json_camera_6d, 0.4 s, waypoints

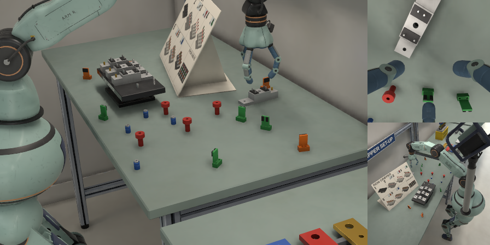R 212 -140 1689, 6 90 43, 45 36 -82, 66, tips 0 -41 147, 35 21 146, -36 21 146. Base. Camera 724, -6 -90 -43
{"arm": {"position": [0.212, -0.140, 1.689], "rotation": [0.891, -0.244, 0.383, 0.450, 0.357, -0.818], "gripper": 0.066, "thumb": [0.000, -0.041, 0.147], "index": [0.035, 0.021, 0.146], "middle": [-0.036, 0.021, 0.146]}, "base": [0.000, 0.000, 0.000]}

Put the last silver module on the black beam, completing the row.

{"arm": {"position": [0.212, -0.140, 1.689], "rotation": [0.891, -0.244, 0.383, 0.450, 0.358, -0.818], "gripper": 0.067, "thumb": [0.000, -0.041, 0.147], "index": [0.035, 0.021, 0.146], "middle": [-0.036, 0.021, 0.146]}, "base": [0.034, 0.039, 0.004]}
